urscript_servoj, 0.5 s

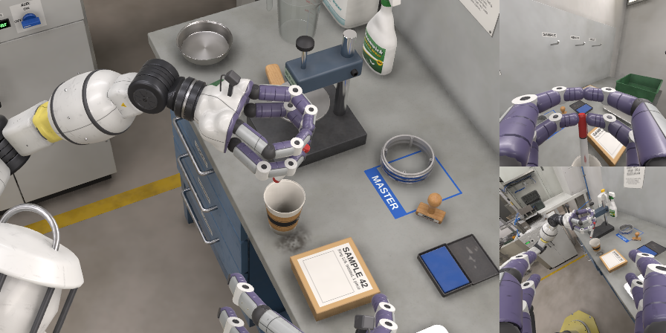R joints 77 33 -21 124 96 -89 129, 534 -99 421, 31 82 -48, 81 -49 -32, 202, tips 29 -117 235, 29 116 235, -29 116 235, -29 -116 235. L joints 52 54 -28 114 -90 42 -98, 796 242 299, 61 -78 -12, -79 -62 0, 0, tips 29 12 209, 29 -8 209, -29 -20 209, -29 19 209. Torso joints 530. Camera 162 -523 1519, 33 51 -80, 84 -54 0
servoj([1.3402, 0.5737, -0.3584, 2.1565, 1.6839, -1.5586, 2.2456]) # right
rq_move(0) # right
set_thumb([0.029, -0.117, 0.235]) # right
set_index([0.029, 0.116, 0.235]) # right
set_middle([-0.029, 0.116, 0.235]) # right
set_ring([-0.029, -0.116, 0.235]) # right
servoj([0.9139, 0.9410, -0.4960, 1.9911, -1.5711, 0.7361, -1.7183]) # left
rq_move(255) # left
set_thumb([0.029, 0.012, 0.209]) # left
set_index([0.029, -0.008, 0.209]) # left
set_middle([-0.029, -0.020, 0.209]) # left
set_ring([-0.029, 0.019, 0.209]) # left
set_torso([0.530])

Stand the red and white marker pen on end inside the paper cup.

servoj([1.3427, 0.5734, -0.3603, 2.1552, 1.6846, -1.5609, 2.2460]) # right
servoj([0.7186, 0.9741, -0.4285, 2.1004, -1.7192, 0.4864, -1.6425]) # left
set_thumb([0.029, 0.005, 0.205]) # left
set_index([0.029, 0.003, 0.203]) # left
set_middle([-0.029, -0.008, 0.204]) # left
set_ring([-0.029, 0.008, 0.204]) # left
